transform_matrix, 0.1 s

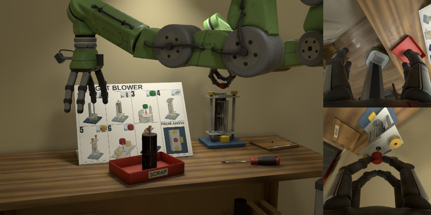R 564 -430 1115, 15 -47 -87, 95 32 -1, 19, tips 19 -17 146, 18 18 146, -18 5 142, -18 -5 142. L 517 280 1115, 0 0 -100, 45 -89 0, 126, tips 18 74 147, 18 -74 147, -18 -74 147, -18 74 147. Base. Camera -372 916 1298, 68 -71 -18, -72 -69 0
right matrix: -0.281 0.947 0.153 0.564 0.820 0.320 -0.475 -0.430 -0.499 -0.008 -0.867 1.115; gripper: 0.019; thumb: 0.019 -0.017 0.146; index: 0.018 0.018 0.146; middle: -0.018 0.005 0.142; ring: -0.018 -0.005 0.142
left matrix: 0.895 0.446 -0.001 0.517 0.446 -0.895 -0.002 0.280 -0.002 0.002 -1.000 1.115; gripper: 0.126; thumb: 0.018 0.074 0.147; index: 0.018 -0.074 0.147; middle: -0.018 -0.074 0.147; ring: -0.018 0.074 0.147
base: 0.000 0.000 0.000

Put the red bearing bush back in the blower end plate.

right matrix: -0.279 0.946 0.163 0.571 0.818 0.323 -0.476 -0.436 -0.503 0.000 -0.864 1.105; gripper: 0.004; thumb: 0.019 0.005 0.136; index: 0.018 -0.014 0.131; middle: -0.018 -0.012 0.133; ring: -0.018 0.012 0.133
left matrix: 0.895 0.446 -0.002 0.516 0.446 -0.895 -0.002 0.280 -0.003 0.001 -1.000 1.116
